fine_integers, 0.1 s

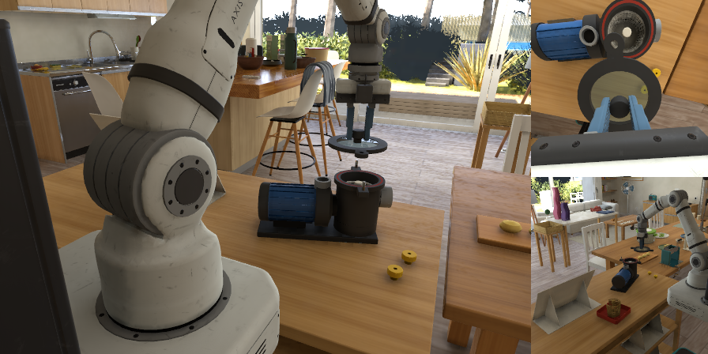R 603 -94 307, -1 0 -100, 36 -93 0, 27. Base. Camera -240 -296 528, 83 43 -36, 46 -89 1
60289,-9416,30675,30891,5712,-115,2676,0,0,0

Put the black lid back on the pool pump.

65396,-9011,27746,30889,5700,-73,0,14,0,0
